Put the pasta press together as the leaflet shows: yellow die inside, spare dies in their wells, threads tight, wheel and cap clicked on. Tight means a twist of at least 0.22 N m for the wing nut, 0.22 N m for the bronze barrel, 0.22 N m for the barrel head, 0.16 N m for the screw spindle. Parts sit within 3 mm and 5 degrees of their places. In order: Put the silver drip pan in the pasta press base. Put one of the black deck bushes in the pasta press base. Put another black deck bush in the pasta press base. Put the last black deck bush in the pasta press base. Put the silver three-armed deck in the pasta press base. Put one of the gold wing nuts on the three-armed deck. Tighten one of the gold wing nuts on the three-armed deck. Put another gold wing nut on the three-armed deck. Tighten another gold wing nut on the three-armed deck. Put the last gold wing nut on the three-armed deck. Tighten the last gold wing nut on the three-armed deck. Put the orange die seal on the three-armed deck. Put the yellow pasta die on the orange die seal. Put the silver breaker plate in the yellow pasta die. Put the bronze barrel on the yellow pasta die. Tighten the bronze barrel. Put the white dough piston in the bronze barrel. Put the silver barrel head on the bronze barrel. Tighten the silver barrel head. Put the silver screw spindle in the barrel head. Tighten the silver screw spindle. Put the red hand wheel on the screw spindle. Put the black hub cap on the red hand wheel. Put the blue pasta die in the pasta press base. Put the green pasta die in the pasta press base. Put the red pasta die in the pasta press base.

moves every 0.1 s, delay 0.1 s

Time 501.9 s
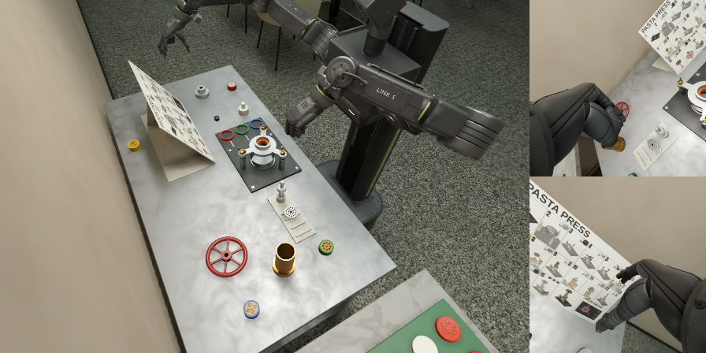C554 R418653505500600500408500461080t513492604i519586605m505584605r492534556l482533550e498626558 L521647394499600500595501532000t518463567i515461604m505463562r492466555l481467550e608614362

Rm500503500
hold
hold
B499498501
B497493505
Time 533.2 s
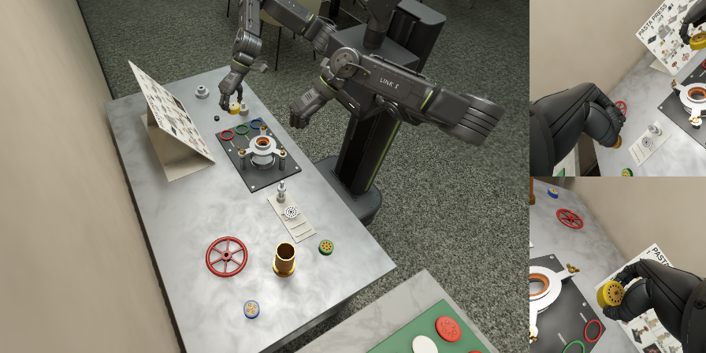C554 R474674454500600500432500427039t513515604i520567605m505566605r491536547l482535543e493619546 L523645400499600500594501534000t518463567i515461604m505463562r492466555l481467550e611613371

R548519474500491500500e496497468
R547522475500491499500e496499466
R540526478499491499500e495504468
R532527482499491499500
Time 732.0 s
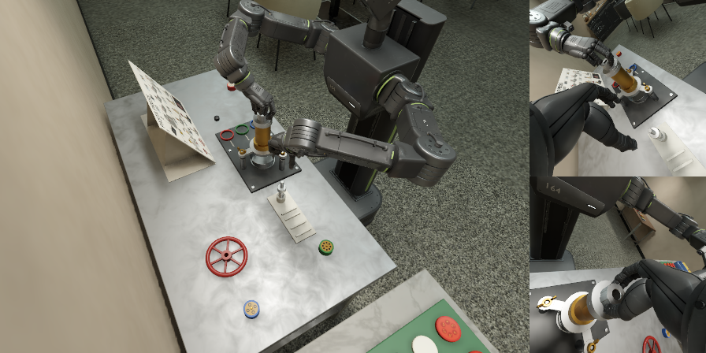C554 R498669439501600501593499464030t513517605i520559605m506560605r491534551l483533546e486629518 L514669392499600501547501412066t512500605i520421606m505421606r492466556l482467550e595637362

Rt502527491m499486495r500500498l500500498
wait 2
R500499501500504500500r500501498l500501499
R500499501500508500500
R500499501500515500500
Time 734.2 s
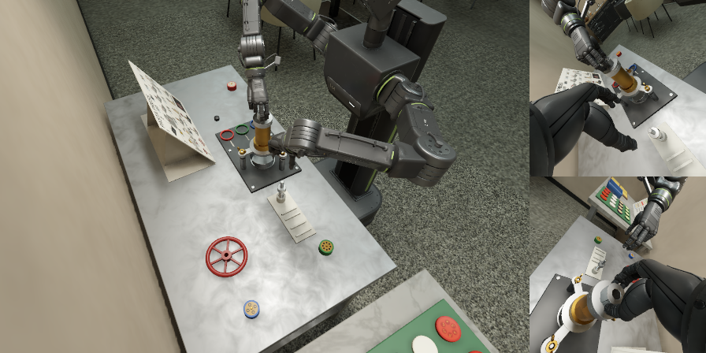C554 R498669439501600500512500401030t513518604i521560605m505560605r491535548l482534544e495611535 L514669392499600501547501412066t512500605i520421606m505421606r492466556l482467550e595637362

R500498502500526501500t503524493i498487497m500487495r500501499l500501499e522472495
R500498502500526501500t503521494i498488497m500488496e519477494
R500498502500526501500t503524493i497487496m500487495e516482494
R500498502500526500500t503522494i497488497m500488496r500501499e513487493
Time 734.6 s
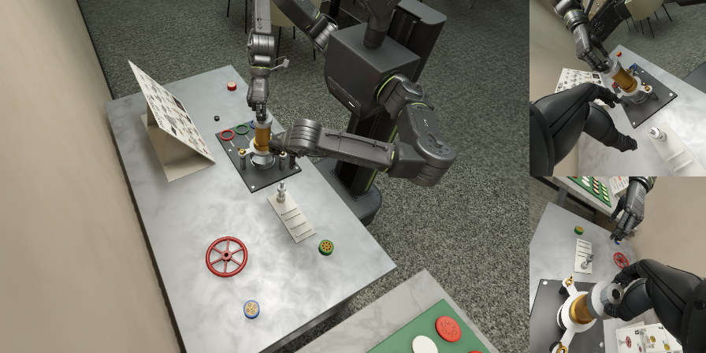C554 R498669439501600499484500401030t513517604i521560605m505560605r492536547l482535543e502602534 L514669392499600501547501412066t512500605i520421606m505421606r492466556l482467550e595637362

R500498502500526500500t503524493i497486496m500487495e509491493
R500499503500526500500t502522494i498488497m500488496e505495493
R500499503500526500500i498487497e500499493
R500499503500526500500t501524493i498486497m500487496e500499491
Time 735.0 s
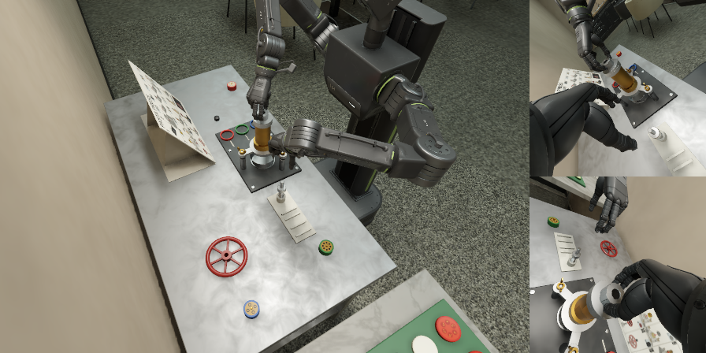C554 R498669439501600499454500411030t514517604i520560605m505560605r492536547l482535543e505598531 L514669392499600501547501412066t512500605i520421606m505421606r492466556l482467550e595637362

R500499503500526500500t501526492i498485496m500486495e504496488
R500499503500526500500
R500499503500526500500i497484496e508493484
R501499503500526500500e504496483
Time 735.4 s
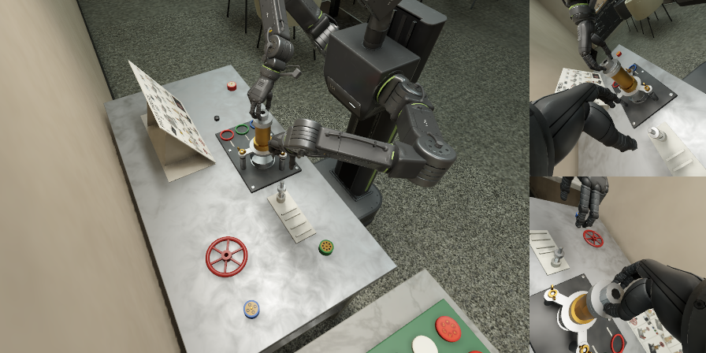C554 R498669439501600499434500425030t514518604i521560606m505560605r492536547l482535543e506597528 L514669392499600501547501412066t512500605i520421606m505421606r492466556l482467550e595637362

R501499503500526500500e505496482
R501499503500526500500
R501499503500526500500
R501499503501526500500
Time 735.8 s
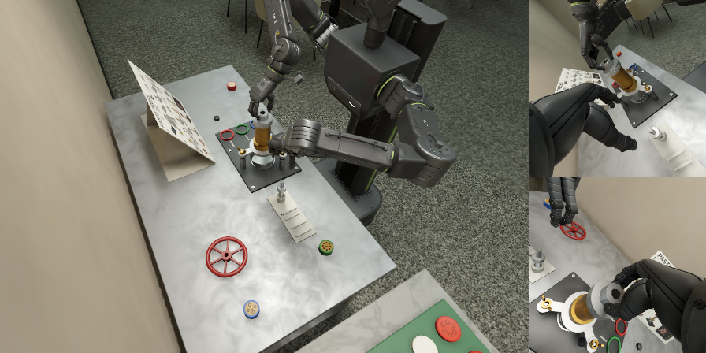C554 R498669439501600498416500446030t514518604i520560606m505560605r492536547l482535543e508595523 L514669392499600501547501412066t512500605i520421606m505421606r492466556l482467550e595637362

R501499503501526500500e516492477
R501499503501526500500e520490475
R501499503500526500500e521491475
R501499503500526500500
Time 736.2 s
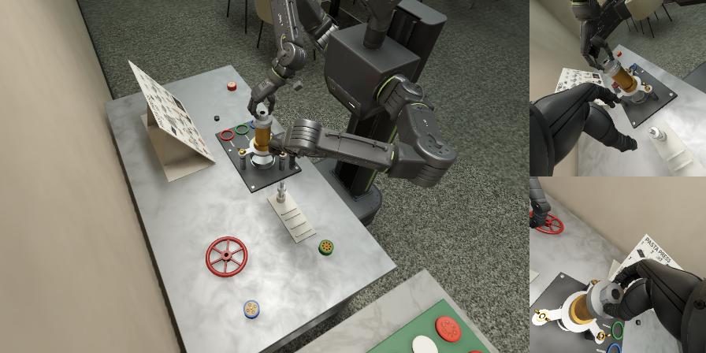C554 R498669439500600499404500472030t514518604i520560606m505560605r492536547l482535543e513592516 L514669392499600501547501412066t512500605i520421606m505421606r492466556l482467550e595637362

R501499503500526500500
R501499503500526500500
R502499503501526500500
R502499503501522499500
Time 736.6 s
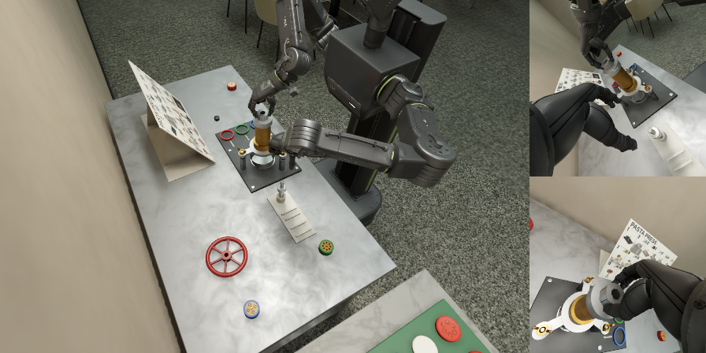C554 R498669439499600498400499500030t514517604i520560606m505559605r492536547l482535543e518590509 L514669392499600501547501412066t512500605i520421606m505421606r492466556l482467550e595637362

R501499503501518499500
R501499503500511499500
R501499503500506500500
Rt500527491
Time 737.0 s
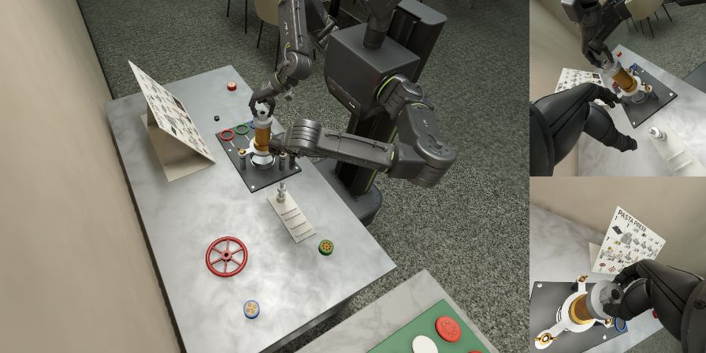C554 R498669439500600499402500519030t514517604i520560606m505559605r492536547l482535543e520591504 L514669392499600501547501412066t512500605i520421606m505421606r492466556l482467550e595637362

hold
hold
R501499502500500500500
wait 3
R501499502500500500500
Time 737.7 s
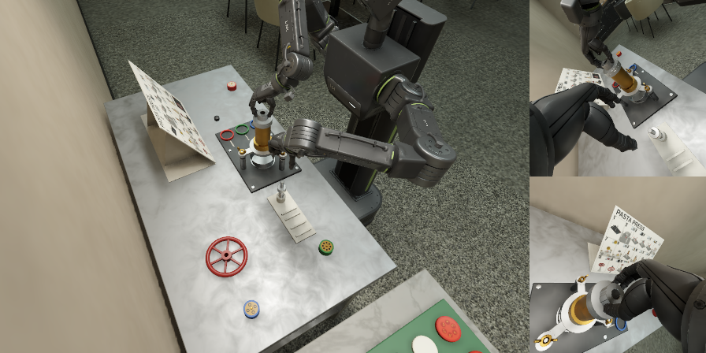C554 R498669439499600499402499520030t513517604i520560606m505559605r492536547l482535543e521591503 L514669392499600501547501412066t512500605i520421606m505421606r492466556l482467550e595637362

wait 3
Rt500525492i498486495m500487495
Rt500512497i499493498m501494498
Rt501500500i500501500m501500500
R501499502t500499500m500501500
Rt500499500i500502500m499502500
Rt499499500i499502500m499502500
Rt499497500i499503500m500503500
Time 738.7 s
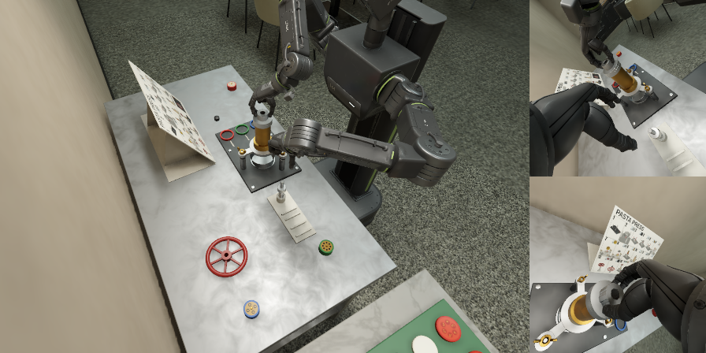C554 R498669439499600499402499520035t514515604i521563606m504562606r492536547l482535543e521591503 L514669392499600501547501412066t512500605i520421606m505421606r492466556l482467550e595637362

Rt499493500i499508500m501508500r500500501l500498502
Rt499489500i500512500m501512500r500498505l500498505
Rr500499504l500499503
Rt500495500i500505500r500498505l501500502
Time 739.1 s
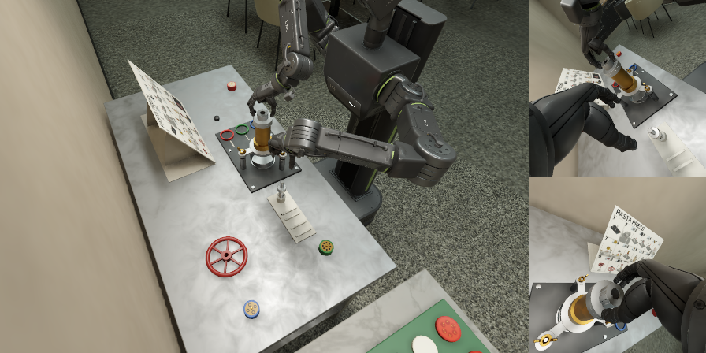C554 R498669439499600499402499520053t513507605i520572606m505571606r492535550l482533546e521591503 L514669392499600501547501412066t512500605i520421606m505421606r492466556l482467550e595637362

Rr500500503l501500501
Rr500500502
Rr500500502l500500501
R501499500500500499500r500499502l500500501
R501499499500494499500r500500501l500500501
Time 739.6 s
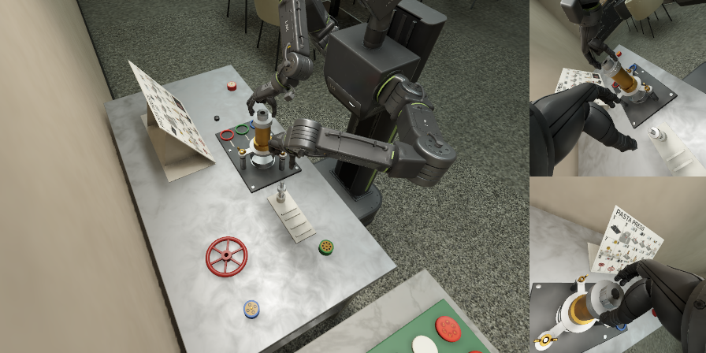C554 R498669439499600499402499520059t513504605i520575606m505574606r492534554l482533547e521591503 L514669392499600501547501412066t512500605i520421606m505421606r492466556l482467550e595637362

R501499500500485499500r500500501l500500501
R500499501500471499500r500500501l500500501
R500499502500458500500l500500502e470509536
R500499502500448500500
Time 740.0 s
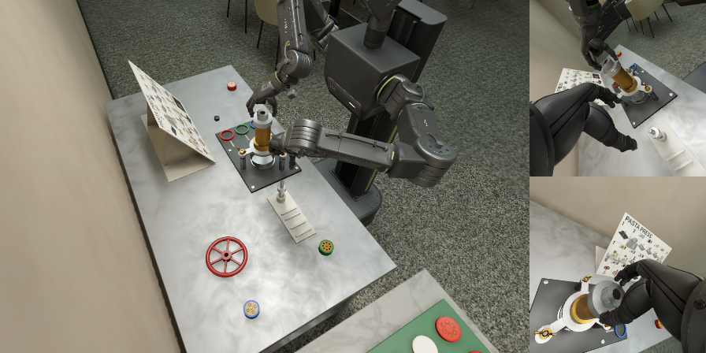C554 R498668439500600499400500502059t513504605i520575606m505574606r492534555l482533549e519591506 L514669392499600501547501412066t512500605i520421606m505421606r492466556l482467550e595637362

R500500502499443500500
R500500502499440500500
R501500502499440500500e464529548
R501499502499439500500e466534544
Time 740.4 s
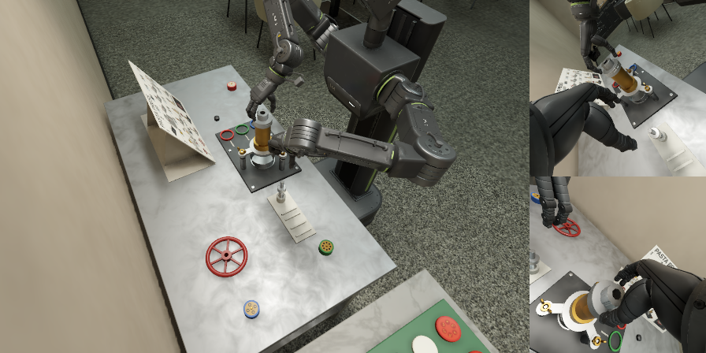C554 R498669439501600500417501444059t513504605i520575606m505574606r492534556l482533550e507596521 L514669392499600501547501412066t512500605i520421606m505421606r492466556l482467550e595637362

R501499501499440500500e467539538
R500499501499440500500e466545530
R499499501498440500500e467551521
R499499501498439499500e468554511
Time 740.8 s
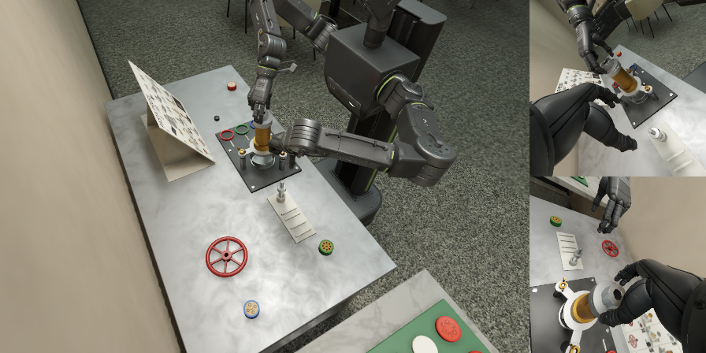C554 R499669439501600501469501405059t513504605i520575606m505574606r492534556l482533550e497607533 L514669392499600501547501412066t512500605i520421606m505421606r492466556l482467550e595637362

R499499501499439499500
R500499501499439499500
R500499501499439499500
R501500501499439498500e487534468
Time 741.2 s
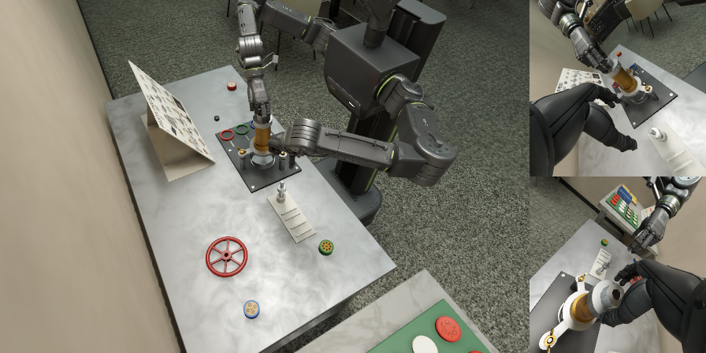C554 R498668439500600501534501406059t513504605i520575606m505574606r492534556l482533550e488623535 L514669392499600501547501412066t512500605i520421606m505421606r492466556l482467550e595637362

R502500501499439498500e493524460
R502500500499445498500e498512458
R502500500500454499500e503499462
R502499500500468499500e506490471
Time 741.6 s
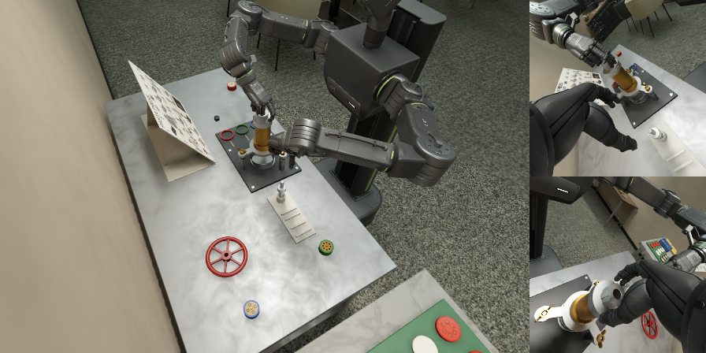C554 R498669439501600500586500449059t513504605i520575606m505574606r492534556l482533550e485632522 L514669392499600501547501412066t512500605i520421606m505421606r492466556l482467550e595637362

R502499501500482500500e506489482
hold
Ri500502500
Rt500506500i500496500m500494500
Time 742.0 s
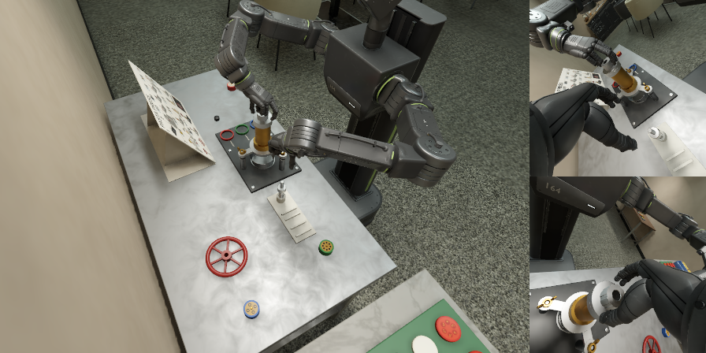C554 R498669439501600500593499463059t513504605i520575606m505574606r492534556l482533550e486629518 L514669392499600501547501412066t512500605i520421606m505421606r492466556l482467550e595637362

Rt500511500i500491500m500488500
R500499501500500500500t500511500m500488500
Rt500511500i500491500m500487500
Rt500510500i500488500m500494500
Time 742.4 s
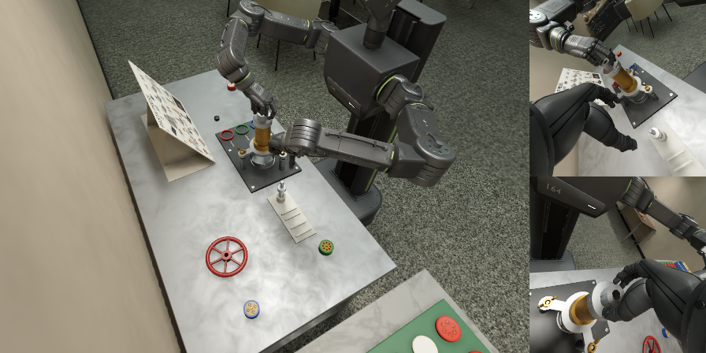C554 R498669439501600500593499464039t513514605i520567606m505563606r492534556l482533550e486629518 L514669392499600501547501412066t512500605i520421606m505421606r492466556l482467550e595637362

R501500501t500504500i500493500m500498499
Rt500507499i500498499m500495498r500500499l500500499
Rt501515496i499496498m500491496r500500497l501500498
Rt501517495i499494498m500490496
Rt501520495i499490498m500487496l501500498
Rr500500498l500500498
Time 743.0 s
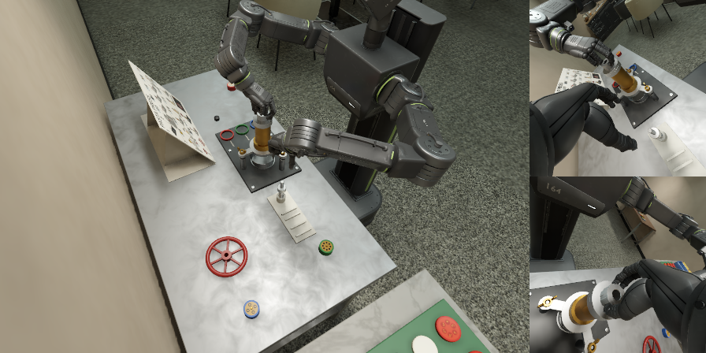C554 R498669439501600501593499464031t513517604i520560605m505560605r492534553l483533547e486629518 L514669392499600501547501412066t512500605i520421606m505421606r492466556l482467550e595637362

Ri499491498r500500498l500500498
Rt502520495r500500498l500500498
hold
Rr500500498l500500498
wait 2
R501499502500504500500r500501498l500501499
R501499502500508500500
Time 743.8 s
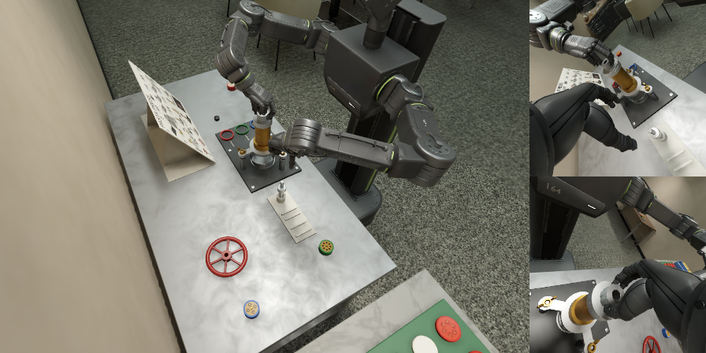C554 R498669439501600501593499464031t513516604i520560605m505560605r492534549l482533544e486629518 L514669392499600501547501412066t512500605i520421606m505421606r492466556l482467550e595637362

R501499502500515500500
R501499502500520500500
R500499502500524500500t503522494r499501499l500501499e500492519
R500499502500525500500t504524493i499491498m499486495e502490520
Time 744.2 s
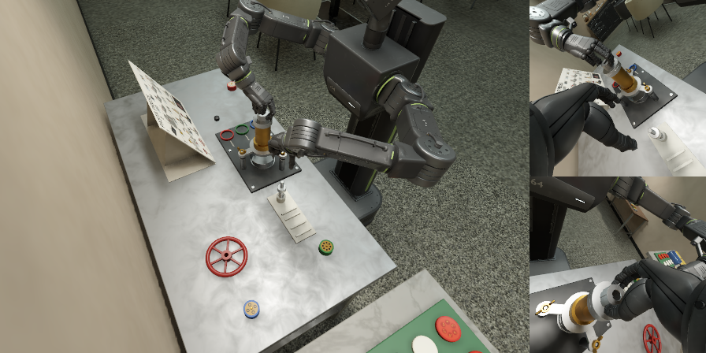C554 R498669439501600501586500449031t512516604i520560605m506560605r492535548l482534544e486628521 L514669392499600501547501412066t512500605i520421606m505421606r492466556l482467550e595637362

R500499502499526500500t505527492i498489498m499485495e503489519
R500499502499526500500t505528491i498488497m499484494r500501499e504489519
R500499502500526500500
R500499502500526500500t504527491
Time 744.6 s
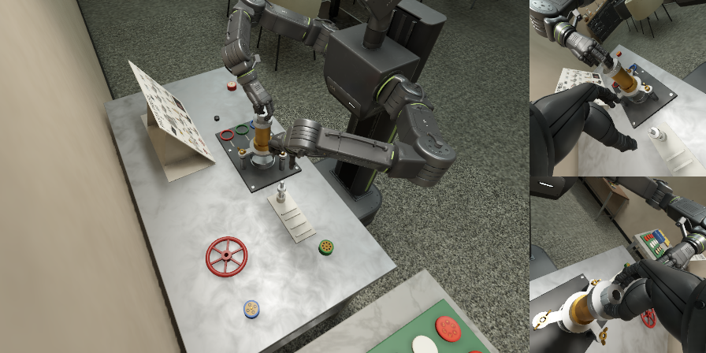C554 R498669439501600500569500428030t513517604i520560605m505560606r491536547l482535543e487625527 L514669392499600501547501412066t512500605i520421606m505421606r492466556l482467550e595637362

R500499502500526500500
R500499502500526500500
R501498502499526500500e510480512
R501498502500526500500e512476509
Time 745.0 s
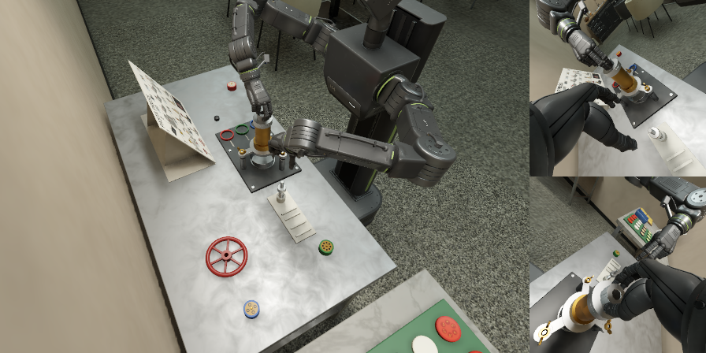C554 R498669439501600500546500411030t514518604i520561605m504560606r491536547l482535543e489621532 L514669392499600501547501412066t512500605i520421606m505421606r492466556l482467550e595637362

R501498502500526500500e515474507
R501498502500526500500e517473504
R501498502500526500500t502526492e519471502
R501498502500526500500
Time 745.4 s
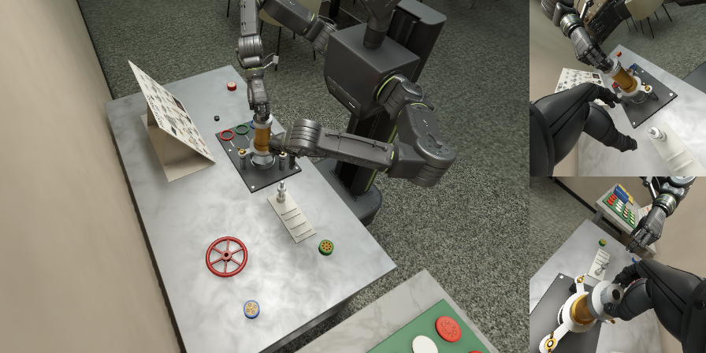C554 R498669439501600500520500402030t514518604i520561605m504560606r491536547l482535543e493613535 L514669392500600501547501412066t512500605i520421606m505421606r492466556l482467550e595637362

R501498502500527501500
R501498502500527501500e522472495
R501498502500526501500e518478494
R501498502500526500500e514484494
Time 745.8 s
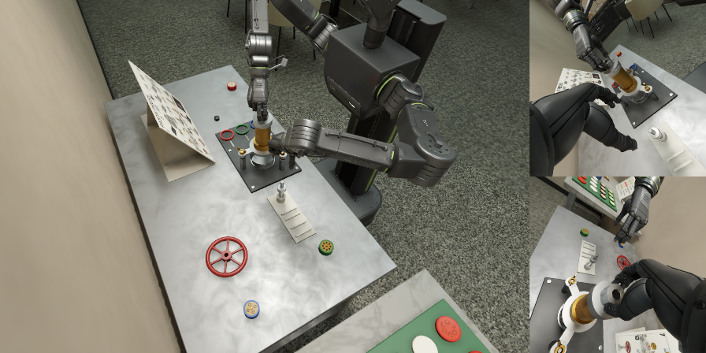C554 R498669439501600500491500400030t513518604i520561605m504560606r491536547l482535543e500603534 L514669392499600501547501412066t512500605i520421606m505421606r492466556l482467550e595637362

R500498503500526500500e511488494
R500498502500526500500e508491493
R501498502500526501500e504496493
R501498502500526501500e500500492
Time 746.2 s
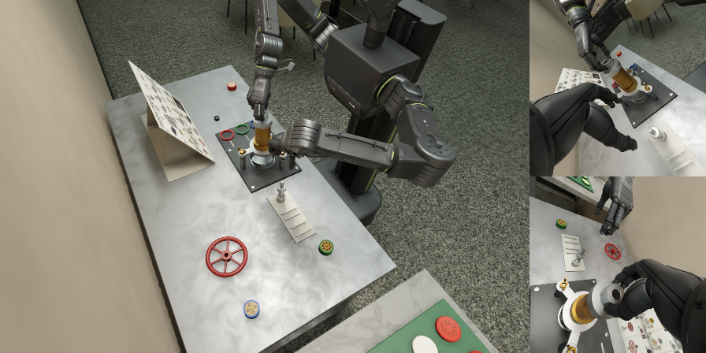C554 R498669439502600500464500407030t514518604i520561605m504560606r491536547l482535543e504599532 L514669392499600501547501412066t512500605i520421606m505421606r492466556l482467550e595637362

R501499502500526501500e499500490
R501498502500527500500
R501499502499527500500t501525492i498486497
R501498502500526500500
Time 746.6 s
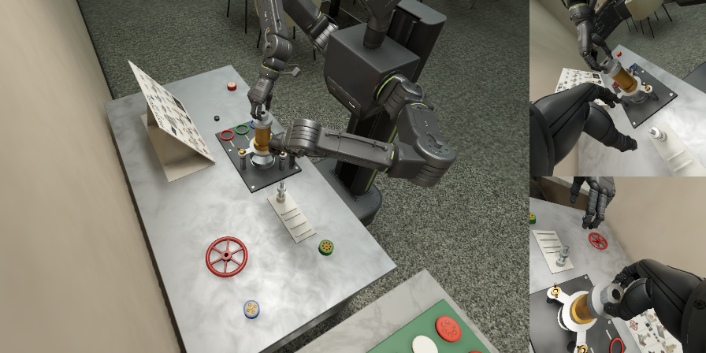C554 R498669439501600499439500421030t514518604i520561605m504560606r491536547l482535543e505598530 L514669392499600501547501412066t512500605i520421606m505421606r492466556l482467550e595637362

R501498502500526501500
R501498502500526501500
R501498502500526501500
R501498502500526500500e517489478
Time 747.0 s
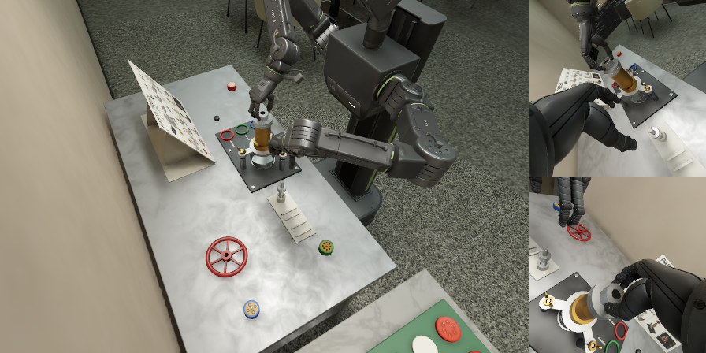C554 R498669439501600499420500441030t513518604i520561606m504560606r491536547l482535543e509595524 L514669392499600501547501412066t512500605i520421606m505421606r492466556l482467550e595637362

R501498502500526500500e513493478
R501498502500526500500e506499479
R501498503500527500500e503502479
R501498503500526500500
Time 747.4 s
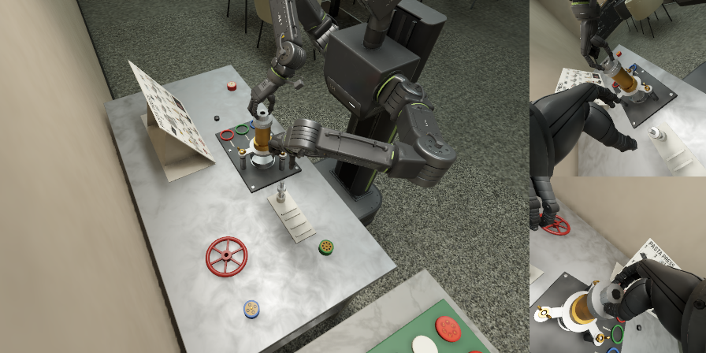C554 R498669439500600499406500465030t514518604i520561606m504560606r491536547l482535543e513592517 L514669392499600501547501412066t512500605i520421606m505421606r492466556l482467550e595637362

R501499503500526500500
R501499502501526500500t500526492i498486496
R501499502501526500500e515497476
R501498502501526500500e517497476
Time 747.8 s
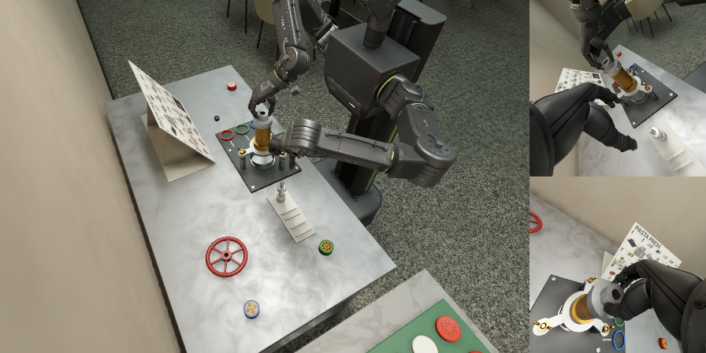C554 R498669439500600499400500497030t513518604i521561605m504560606r491536547l482535543e516592509 L514669392499600501547501412066t512500605i520421606m505421606r492466556l482467550e595637362

R501498503500522500500e516497480
R501498503500518501500e510499485
R501498503500511501500e505500490
Re502501494
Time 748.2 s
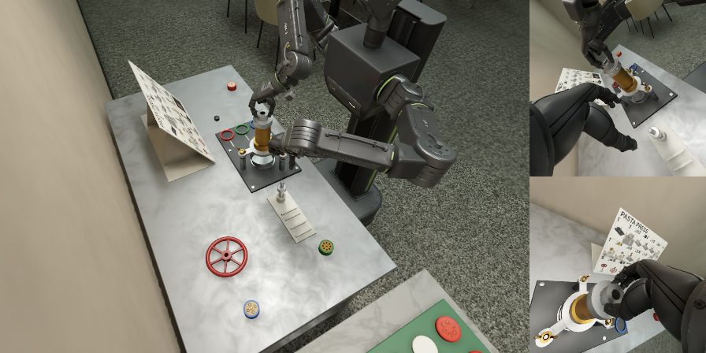C554 R498669439500600499401500516030t513518605i521560605m504560606r491536547l482535543e519591505 L514669392499600501547501412066t512500605i520421606m505421606r492466556l482467550e595637362

hold
hold
R501499502
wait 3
Rt500523493i497489497m501486495
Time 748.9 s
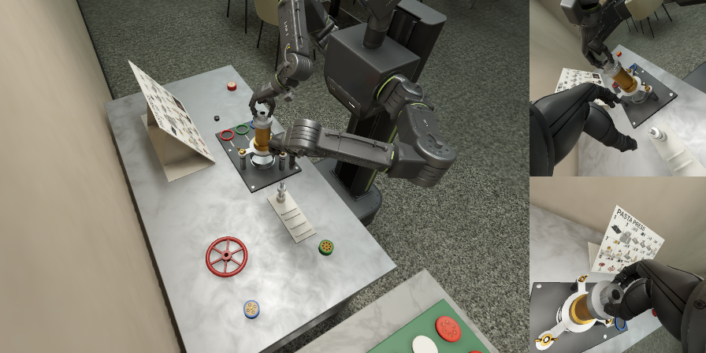C554 R498669439499600499402499520030t513518605i520561605m505560606r491536547l482535543e520591503 L514669392499600501547501412066t512500605i520421606m505421606r492466556l482467550e595637362

Rt500510498i499495499m501494498
Rt500499500i500501500m499500500
Rt500499500m499501500
Rt500498500i500501500m499501500
Rt500498500i500502500m500502500
Rt500495500i500504500m500504500
Rt499492500i499510500m500509500r500500501l500499501
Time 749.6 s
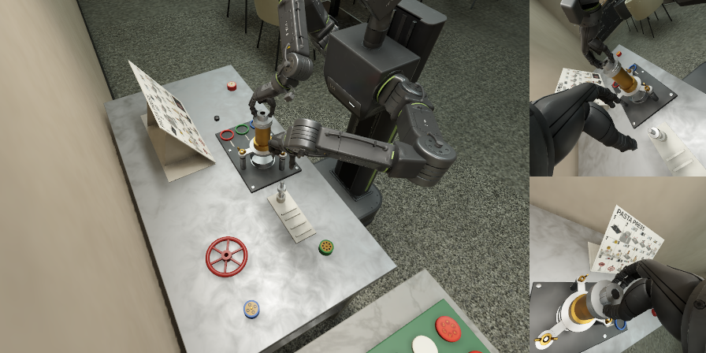C554 R498669439499600499402499520036t514515605i521564605m504563606r491536547l482535543e520591503 L514669392499600501547501412066t512500605i520421606m505421606r492466556l482467550e595637362

Rt499489500i499511500m501512500r500498505l500498505
Rt499492500i499507500m501509499r500499504l500499504
Rr500498506
Rl501499502
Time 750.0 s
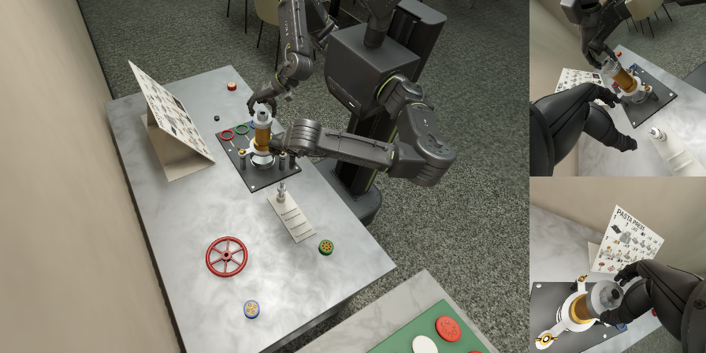C554 R498669439499600499402499519058t512504605i520574606m505574606r492535551l482533546e520591503 L514669392499600501547501412066t512500605i520421606m505421606r492466556l482467550e595637362

Rr500499504l501499503
Rr500500502
R501499501
R501499501500493499500
